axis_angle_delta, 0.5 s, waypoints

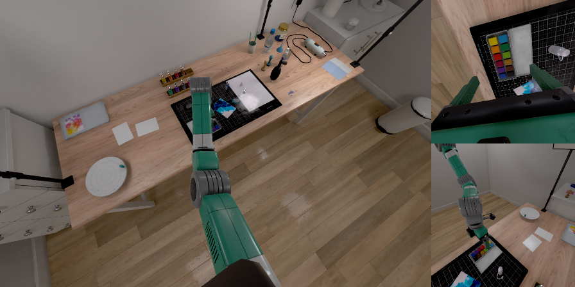R 598 -176 895, 0 0 -100, 100 -1 0, 110. Base. Camera 248 -29 1528, 31 -19 -93, -51 -86 0

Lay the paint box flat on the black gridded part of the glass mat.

position: 0.0 0.0 0.4; rotation: -0.04 0.97 0.23 0.2
base: 0.0 0.0 0.0
